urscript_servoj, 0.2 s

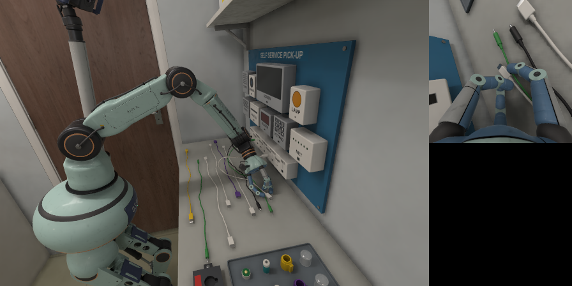R joints -9 54 84 111 -53 136, 587 -90 24, 20 -71 -67, -18 65 -74, 23, tips 0 16 123, 18 11 147, -18 11 147. Torso joints 255. Base. Camera 319 -678 539, 12 90 -42, 98 -17 -9
servoj([-0.1518, 0.9361, 1.4602, 1.9389, -0.9328, 2.3766])
rq_move(213)
set_thumb([0.000, 0.016, 0.123])
set_index([0.018, 0.011, 0.147])
set_middle([-0.018, 0.011, 0.147])
set_torso([0.255])
set_base([0.000, 0.000, 0.0000])

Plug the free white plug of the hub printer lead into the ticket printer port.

servoj([-0.1526, 0.9477, 1.4486, 1.9393, -0.9389, 2.3788])
rq_move(214)
set_thumb([0.000, 0.016, 0.125])
set_middle([-0.019, 0.010, 0.146])
set_base([0.000, 0.000, -0.0005])
